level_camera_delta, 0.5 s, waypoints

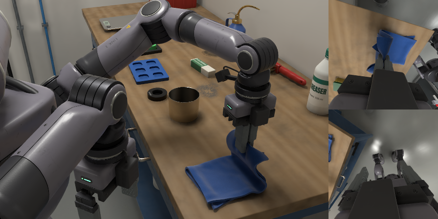R -91 451 412, 0 100 0, -45 0 -90, 94. L 167 489 630, -1 100 0, -92 -1 -38, 8. Camera 1464, -1 53 85, 100 2 0

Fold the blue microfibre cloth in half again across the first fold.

R500500500 L451539480500500499496
